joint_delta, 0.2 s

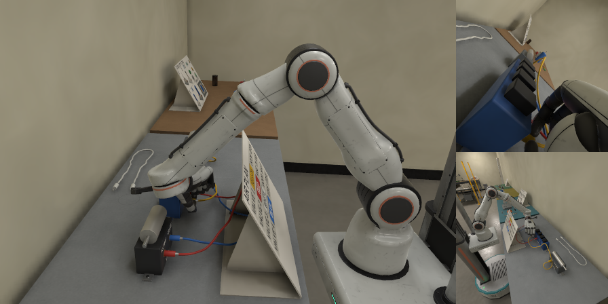R joints 7 31 106 -86 88 98, 522 -271 899, -24 -31 -92, -13 -93 34, 0, tips 24 51 154, 26 79 156, 9 64 89, -14 61 79, -31 59 72. Torso joints 501. Base. Camera 479 699 1509, -5 -91 -41, -100 4 3

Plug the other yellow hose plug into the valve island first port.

R499497504499499502500t502509496i502491495m500500500r499500500l501500500 B500500500
